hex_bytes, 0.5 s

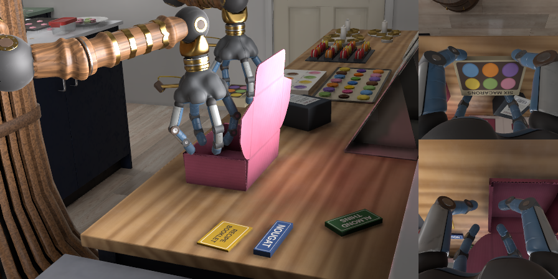R -25 495 1348, 9 99 -5, 93 -7 37, 70, tips 0 -46 179, 45 0 179, 0 44 179, -45 0 179. L 62 494 1785, 0 100 0, -38 0 93, 139, tips 0 80 179, 77 2 179, -2 -78 179, -78 -1 179. Base. Camera 1411, -2 34 94, 100 5 0

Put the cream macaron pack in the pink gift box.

69A6566A586F87C7FF7058007588018A68017FF7FD8A880176C7FE7FD9B24A074F8008008005D38008008008007F380081D80080280081E800800800800
